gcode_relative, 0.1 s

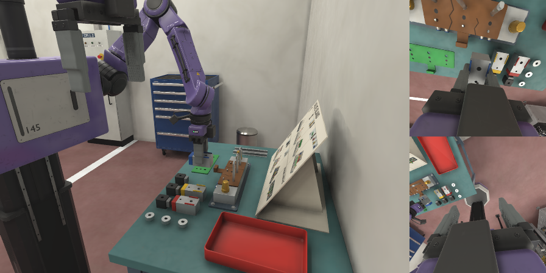R 478 -105 424, 0 0 -100, 0 -100 0, 94. L 404 290 112, 0 0 -100, 18 -98 0, 38. Base. Camera 773 -366 468, -44 82 -35, 88 47 -2

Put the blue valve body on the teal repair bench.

T2 G91 G1 X0.5 Y0.8 Z-11.9 A0.0 B0.0 C0.0 S31.7
